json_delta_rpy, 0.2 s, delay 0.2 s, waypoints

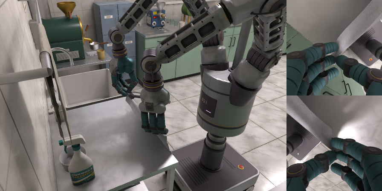R 650 -207 1056, -14 0 -99, 70 -71 -10, 0, tips 0 -10 231, 37 4 233, 0 17 236, -37 2 233. L 652 200 1055, -13 0 -99, -70 -71 9, 0, tips 0 18 230, 37 -4 232, 0 -9 235, -37 0 233. Camera 1034 856 1695, -36 -78 -52, -91 42 0

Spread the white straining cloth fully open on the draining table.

{"right": {"position": {"x": 73.9, "y": -0.6, "z": -37.9}, "rotation": {"roll": 0.1, "pitch": -0.7, "yaw": -0.1}, "thumb": {"thumb_x": 0.0, "thumb_y": 7.3, "thumb_z": -3.3}, "index": {"index_x": 0.0, "index_y": 0.8, "index_z": 0.1}, "middle": {"middle_x": 0.0, "middle_y": -8.9, "middle_z": -3.2}, "ring": {"ring_x": 0.0, "ring_y": -0.9, "ring_z": 0.3}}, "left": {"position": {"x": 74.4, "y": -0.6, "z": -37.5}, "rotation": {"roll": 0.2, "pitch": -0.8, "yaw": 0.0}, "thumb": {"thumb_x": 0.0, "thumb_y": -5.5, "thumb_z": -2.2}, "index": {"index_x": 0.0, "index_y": 0.4, "index_z": -0.2}, "middle": {"middle_x": 0.0, "middle_y": 7.0, "middle_z": -2.7}, "ring": {"ring_x": 0.0, "ring_y": 0.3, "ring_z": -0.2}}}
